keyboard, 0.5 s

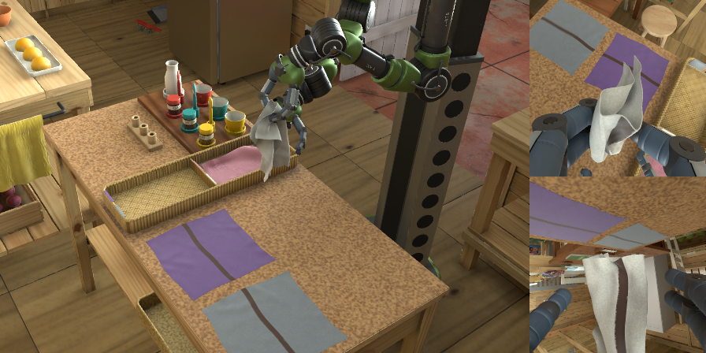R 75 986 1408, -15 43 -89, 99 -1 -17, 89, tips 0 -54 146, 12 52 147, -12 52 147. L 47 840 1324, -30 85 -44, -87 -5 50, 0, tips 0 3 141, 12 -6 144, -12 -8 145. Base. Camera 1183, 2 61 79, 100 -3 0

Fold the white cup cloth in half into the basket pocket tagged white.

R> f1 w1 k1 q1
